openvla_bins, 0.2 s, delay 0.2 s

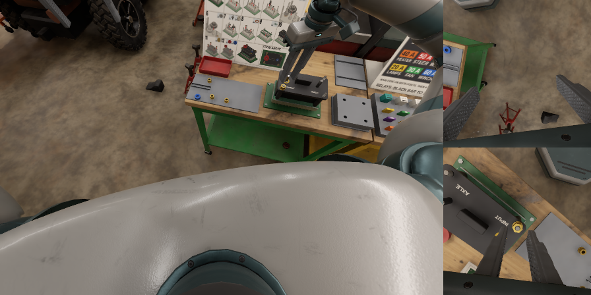R 238 -253 525, 0 36 93, -96 27 -11, 32. L -369 -365 416, 0 36 93, -98 16 -6, 128. Head -10 69. Camera 552, 0 -36 -93

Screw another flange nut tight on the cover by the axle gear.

119 128 129 128 119 104 65 128 128 128 128 128 128 255 128 128
